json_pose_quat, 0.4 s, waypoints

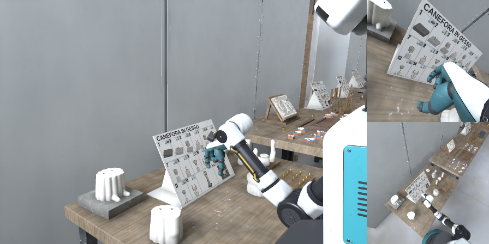R 565 -336 162, 4 -5 -100, 95 -32 5, 36, tips 15 11 125, 15 80 125, 6 44 74, -10 40 66, -21 39 60. Base. Camera -13 558 585, 62 -75 -22, -77 -64 1
{"arm": {"position": [0.565, -0.336, 0.162], "rotation": [0.032, 0.811, 0.584, 0.002], "gripper": 0.036, "thumb": [0.015, 0.011, 0.125], "index": [0.015, 0.080, 0.125], "middle": [0.006, 0.044, 0.074], "ring": [-0.010, 0.040, 0.066], "little": [-0.021, 0.039, 0.060]}, "base": [0.000, 0.000, 0.000]}

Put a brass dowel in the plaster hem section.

{"arm": {"position": [0.561, -0.442, 0.144], "rotation": [0.026, 0.869, 0.494, -0.019], "gripper": 0.015, "thumb": [0.015, 0.027, 0.125], "index": [0.015, 0.068, 0.125]}}
